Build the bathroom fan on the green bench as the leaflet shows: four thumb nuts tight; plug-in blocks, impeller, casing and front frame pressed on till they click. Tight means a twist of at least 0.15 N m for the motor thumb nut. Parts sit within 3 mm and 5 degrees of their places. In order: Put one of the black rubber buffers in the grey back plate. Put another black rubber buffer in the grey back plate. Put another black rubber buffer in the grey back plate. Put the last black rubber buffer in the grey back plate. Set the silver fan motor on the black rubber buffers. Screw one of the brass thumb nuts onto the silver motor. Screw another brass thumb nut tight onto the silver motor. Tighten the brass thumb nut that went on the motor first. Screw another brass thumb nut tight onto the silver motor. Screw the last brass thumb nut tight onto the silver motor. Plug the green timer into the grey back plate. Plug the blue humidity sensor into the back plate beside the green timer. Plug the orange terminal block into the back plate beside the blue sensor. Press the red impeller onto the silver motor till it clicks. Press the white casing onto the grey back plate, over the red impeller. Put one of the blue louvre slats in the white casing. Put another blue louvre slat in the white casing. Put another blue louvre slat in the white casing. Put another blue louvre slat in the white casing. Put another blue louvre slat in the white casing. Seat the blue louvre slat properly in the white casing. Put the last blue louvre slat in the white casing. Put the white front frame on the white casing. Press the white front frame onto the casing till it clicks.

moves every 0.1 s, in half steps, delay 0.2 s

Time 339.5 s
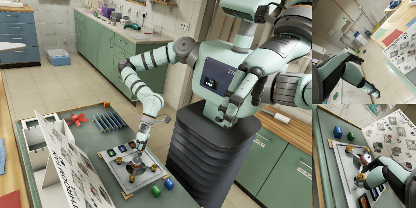C530 R501650411499600501461501408012t516523604i513558605m506537553e472590496 L533534316500600499576501565081t513510603i518411604m503410605e616525329

R499494502500418496500m500500505e476396441
R498494499499434497500m500500504e485398426
R496496498500444500500m500499503e494436438
R496498498502436501500m500500502e502508477
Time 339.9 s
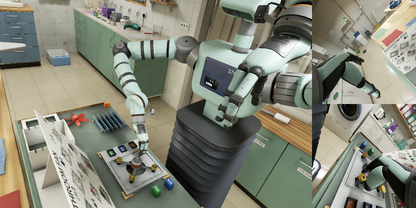C530 R501650411500600500538501408015t514520604i512559605m506537559e465570490 L533534316500600499576501565081t513510603i518411604m503410605e616525329

R502496501503416499500
R505494504501402498500
R505496502499400497500
R503496499501402498500
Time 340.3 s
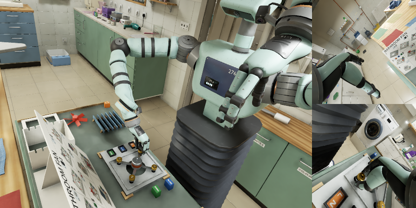C530 R500650411499600501579502439015t513520604i512559605m506536562e465568483 L533534316500600499576501565081t513510603i518411604m503410605e617525329

R503498499502402501500e518510420
R502498501502410501500
R501498503502424501500
R501496503501450503500
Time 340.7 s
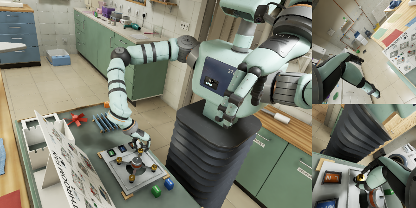C530 R501649411500600499600500509015t513520604i512559605m506537562e468573470 L533534316500600499576501565081t513510603i518411604m503410605e616525329

R501498503501478503500
R500498504
hold
hold
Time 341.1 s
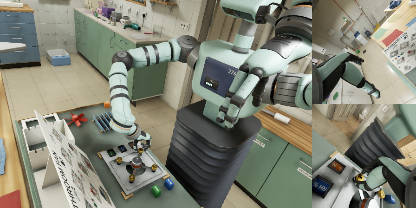C530 R501649411500600500589500546015t513520604i512559605m506537562e471574462 L533534316500600499576501565081t513510603i518411604m503410605e616525329

hold
R500498500t500503500i501496500
R500498500500504500500t500504500i501494500
R499498502500512500500t499504500i500494500
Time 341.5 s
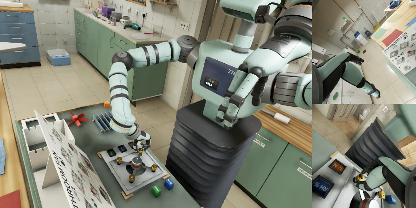C530 R501649411500600500589500546015t513520604i512559605m506537562e471574461 L533534316500600499576501565081t513510603i518411604m503410605e616525329

R501496503500524500500t500504500
R502496501499552502500t501514496i502485495m500500499e487496536
R500498500499576502500t504529487i506471485m500500497
R497498501498586499500t505535482i507467480
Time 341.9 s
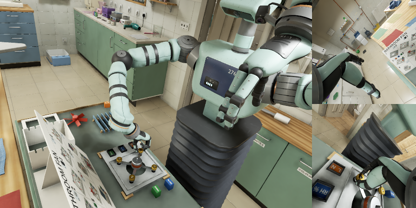C530 R501649410500600501595500532009t513523605i513553606m506537562e470574463 L533534316500600499576501565081t513510603i518411604m503410605e616525329

R497496501498588499500t504531485i506470483m500500497e486488562
R497496501498582499500t504530486i506471484m500500497
R497496501498576499500t504527488i505473486
R497498503498568499500t504522491i504478490m500500497
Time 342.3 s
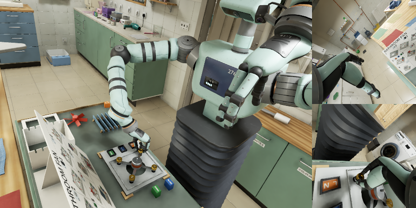C530 R500649410499600501595501469006t512526604i514552605m506537559e467572476 L533533316500600499576501565081t513510603i518411604m503410605e616525329

R497498503499562502500t503517494i503482493
R497498503499560502500t502513496i502486495m500500497e495452502
R498498505500560500500t501511496i502487495e497464501
R499498506500558500500t501510497m500501498e500514530
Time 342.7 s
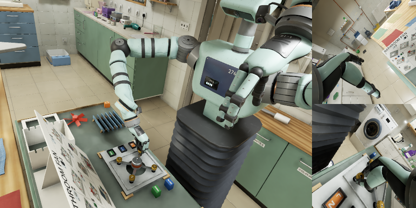C530 R500650410499600501572501431006t513526604i513553605m506537556e465567484 L533534316500600499576501565081t513510603i518411604m503410605e616525329

R502498505498558499500t501514495i503482493
R499498506497560501500t503523490i505474488
R498496505499560502500t505532484i507467481
R498496505499560502500t505534481i508464478
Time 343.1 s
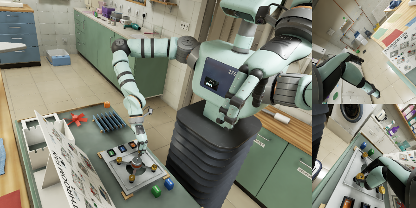C530 R500650410500600501536501407007t513526604i513553605m506538553e465568489 L533534315500600500576501565081t513510603i518411604m503410605e616525329

R499496506497560501500t505534481i508463477
R499496506498558504500t504533482i507465478
R499496506499560502500t504531484i507466480
R499498506499562502500t503528486i506469483
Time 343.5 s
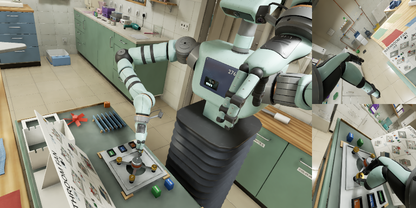C530 R500650411501600500487500401006t514527603i513553605m506538553e469582497 L533534316500600499576501565081t513510603i518411604m503410605e616525329

R499498506499566502500t502524489i505472486
R502496505499572502500t501522491i504474488e530560467
R502496505501578503500t501520492i504476490
R503498503501584503500t501519492i504477490
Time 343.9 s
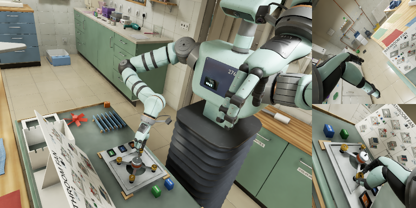C530 R500650411501600500448500415006t514527603i513553605m506538553e473594495 L533534316500600499576501565081t513510603i518411604m503410605e616525329

R505498502501582503500
R503496503501550503500e549556469
R503496503501518503500t501522491i505474488
Rt502525489i506471486
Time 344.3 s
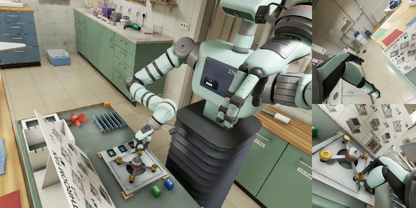C530 R500650411501600500407501463006t514527603i513553605m506538553e485611486 L533534316500600499576501565081t513510603i518411604m503410605e616525329

Rt502526488i506470485
Rt501520492i504477490
R501498503500492500500t500507498i501492498
R502498501500480500500t500499500i499501500
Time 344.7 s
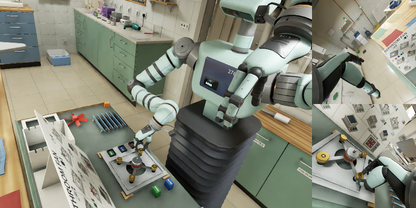C530 R500649411500600500406500467006t514526603i513553605m506538553e487614484 L533534316500600499576501565081t513510603i518411604m503410605e616525329

R502498501500450500500t500499500i499501500
R502498501500418500500t500498500i500501500
R499498502501404498500t500498500i501501500e437400544
R501496503501400498500t500497500i501501499
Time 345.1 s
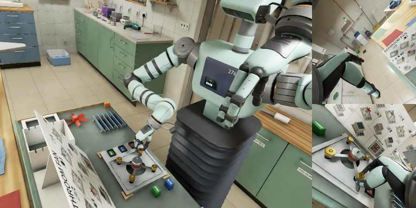C530 R501650411499600500418500443010t514525604i512556606m506538553e482608487 L533534316500600499576501565081t513510603i518411604m503410605e616525329

R501494503499400497500
R501496503499402497500
R501496503499400497500e469402486
R502496501500404496500
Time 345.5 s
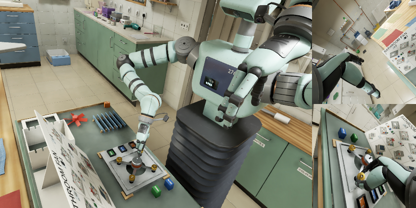C530 R501650411499600501479501402013t514522604i513558605m506538553e471588495 L533534316500600499576501565081t513510603i518411604m503410605e616525329

R498494499499424497500
R498494499499444497500
R499496502501454498500t499499500m500499504e497422431
R496496500501456503500i499500501m500499505e501466457
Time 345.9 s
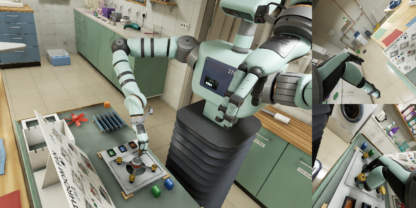C530 R501650411500600500541500409014t514522604i513558605m506538553e465568489 L533534316500600499576501565081t513510603i518411604m503410605e616525329

R500498500501440503500t499499501
R504498502503416499500m500500503
R503494503502404496500
R504496502499402497500i501500500m499500502e511536450
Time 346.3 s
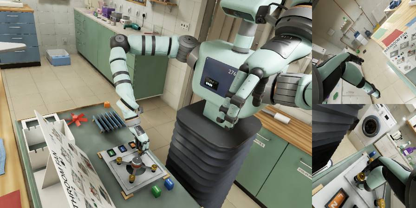C530 R500650411498600501575502434014t513520604i512558606m506537558e465562481 L533534316500600499576501565081t513510603i518411604m503410605e616525329

R504498500500402500500
R503496499502402501500i500501500m500500502
R502496501502412501500m500500502
R502498501502426501500t500499500m500500502e521500437
